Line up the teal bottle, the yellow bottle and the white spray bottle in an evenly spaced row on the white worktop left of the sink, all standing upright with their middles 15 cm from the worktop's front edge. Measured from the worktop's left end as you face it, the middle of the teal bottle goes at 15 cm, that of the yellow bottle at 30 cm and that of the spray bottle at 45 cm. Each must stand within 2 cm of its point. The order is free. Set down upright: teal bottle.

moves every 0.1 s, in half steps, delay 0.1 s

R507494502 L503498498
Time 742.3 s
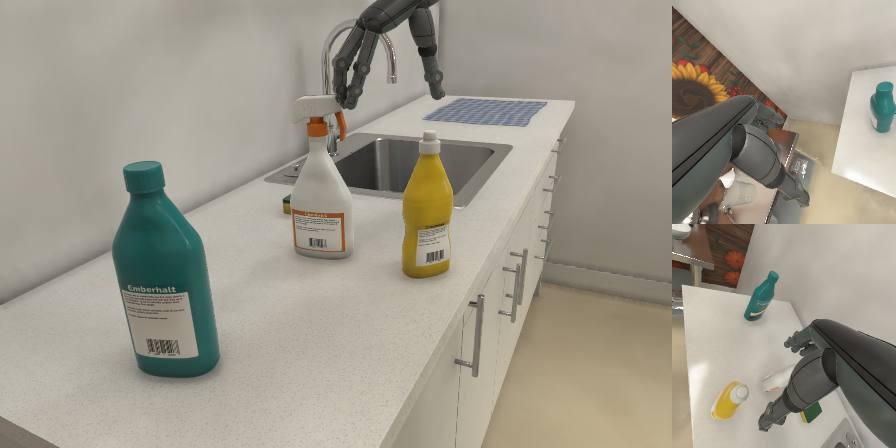C523 R517530438500600500405500469115t518487647i525624648m505625649r485625645l467623622e596438501 L494491317500600500595500531114t518513647i525376648m505376649r485375645l467377622e571500304

R509496498
R512496496500500503500
R519500486498500504500
R528502477496502505500
R535506467492502506500
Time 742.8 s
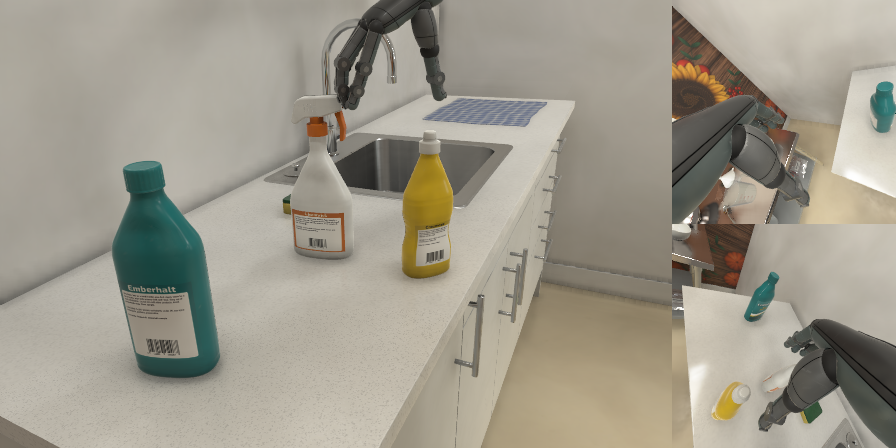C523 R518531437499600500405499469115t518487647i525624648m505625649r485625645l467623622e596437501 L494491317500600500595500531114t518513647i525376648m505376649r485375645l467377622e571500303

R539508461489504508500
R541510462486506508500
R541510462483508508500 L504498499
R538512467480510507500
R536514471479512508500
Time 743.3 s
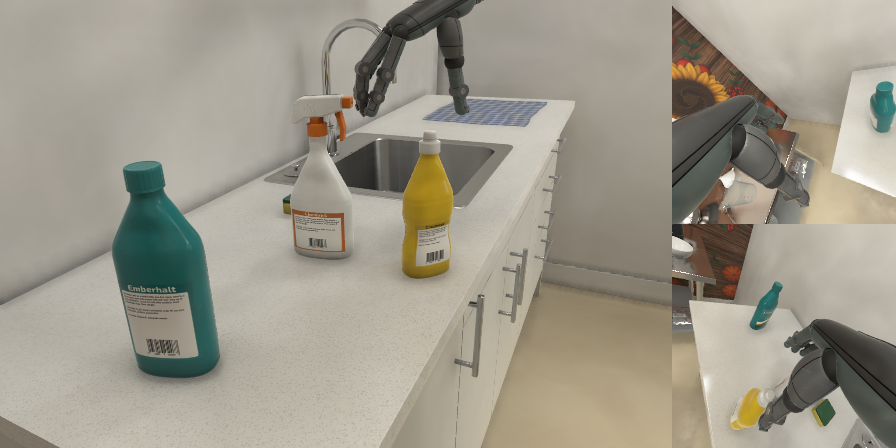C523 R525533428494599491404491474115t518487647i525624648m505625649r485625645l467623622e599446504 L494490317500600500595500531114t518513647i525376648m505376649r485375645l467377622e571500303

R531516475479516508500
R527516480478516507500
R525516487478518507500
R521516492478520507500
R518516497478522507500
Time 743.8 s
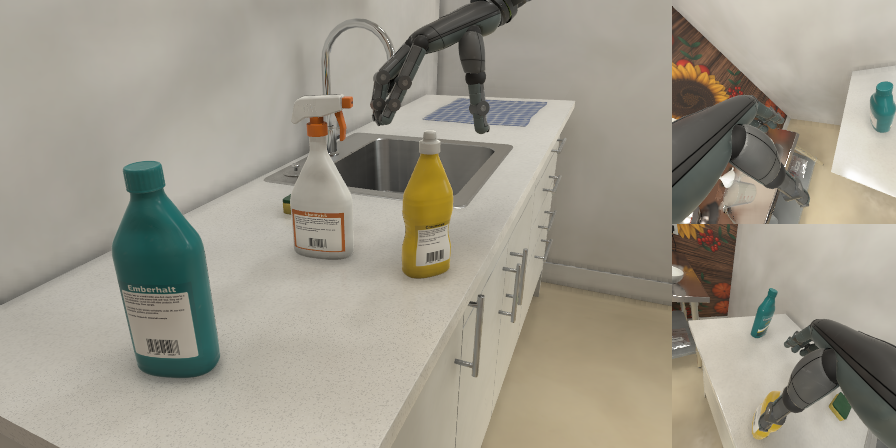C523 R530537423486596476402483487115t518487647i525624648m505625649r485625645l467623622e606460508 L494491317500600500595500531114t518513647i525376648m505376649r485375645l467377622e571500304

R513518500476524505500
R511520504475524506500
R509522508476526508500
R506522515476528508500
R504522519476530508500
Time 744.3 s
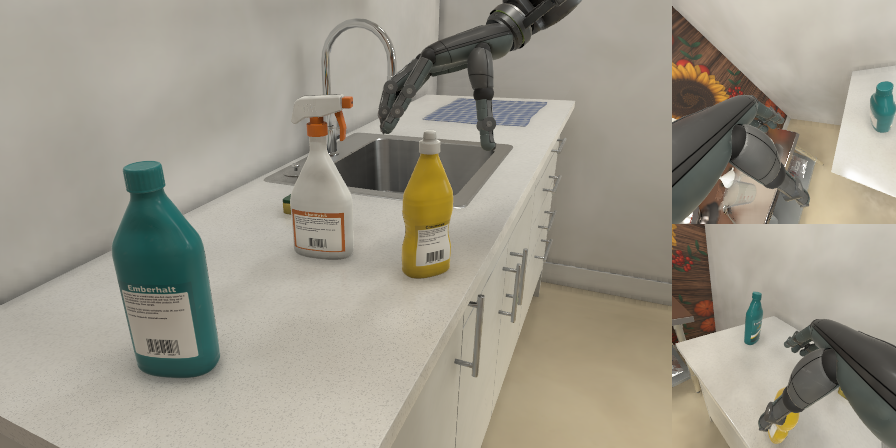C523 R531541424477590463403478508115t518487647i525624648m505625649r485625645l467623622e616476510 L494491317500600500595500531114t518513647i525376648m505376649r485375645l467377622e571500303

R501522522476530508500
R502526523476532508500
R501528524478532507500
R502528526479532508500
R503528525477532510500
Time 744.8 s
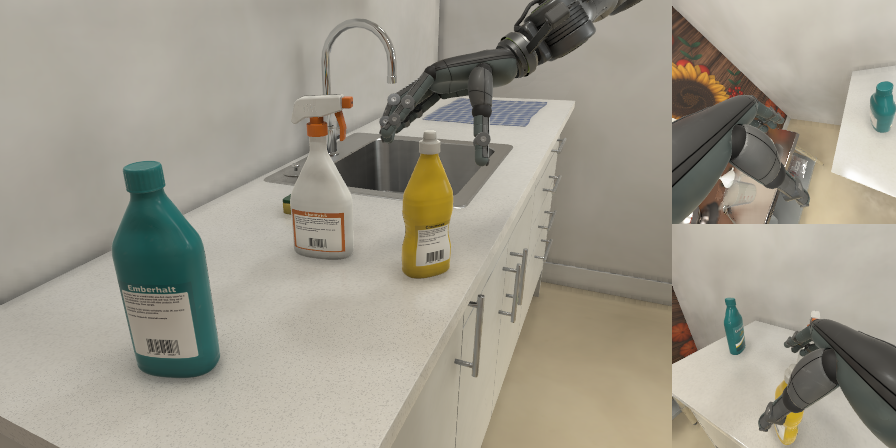C523 R530546428463581455409477533115t518487647i525624648m505625649r485625645l467623622e629493508 L494491317500600500595500531114t518513647i525376648m505376649r485375645l467377622e571500303

R507530522477532510500
R506532518476530508500
R508532514477530510500
R509534508476530511500
R511534504476530511500
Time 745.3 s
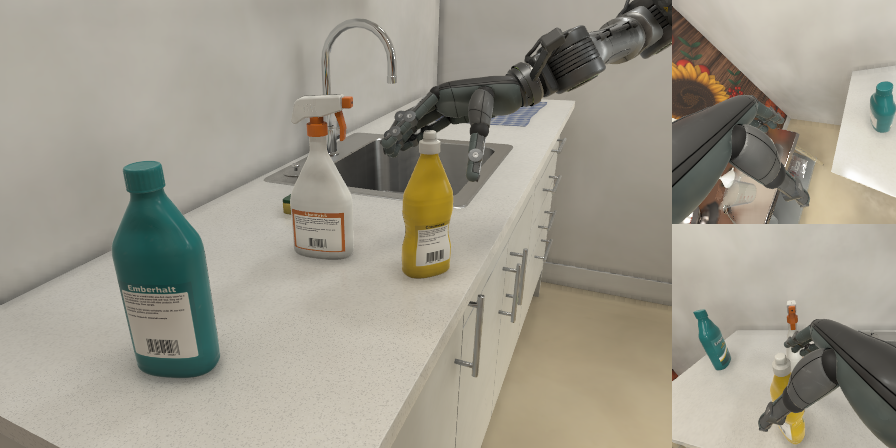C523 R530553432448570452420479556115t518487647i525624648m505625649r485625645l467623622e642512501 L495491317500600500595500531114t518513647i525376648m505376649r485375645l467377622e571500303

R510534503476530511500
R508534501477530510500
R509536498477530510500i500499500r500497500l500498501
R509536496477528510500t500508502i500496501m500498500r500494500l500496502
R508538494477528510500t500502500i500499500r500499500l500499500
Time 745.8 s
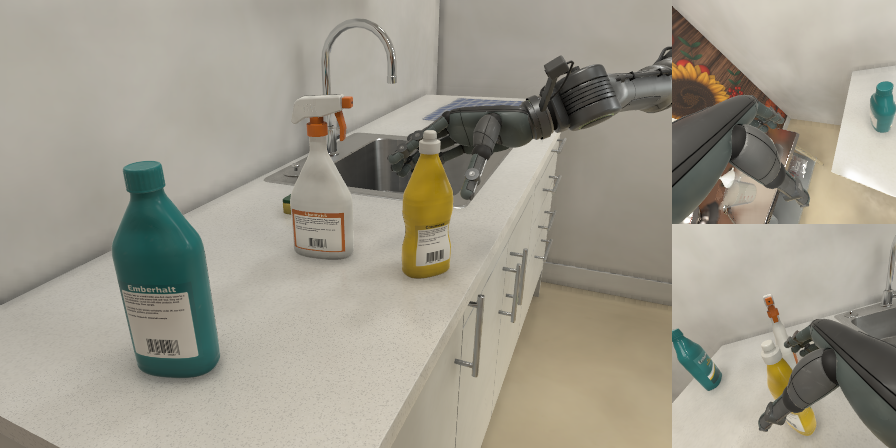C523 R531560433433558453435485575115t518488647i525623649m505625649r485623645l467621623e655533486 L494491317500600500595500531114t518513647i525376648m505376649r485375645l467377622e571500303

R508536491477528510500t500503500i500497500m500495500r500498500l500499501
R507536492479528508500t500503500i500494500m500495500r500495500
R505536494480528507500t500504500m500495500r500495500
R504532495484524505500t500504500i500496500m500495500r500496500
R505528496486522505500t500506501i500497501m500498500r500497500l500497501
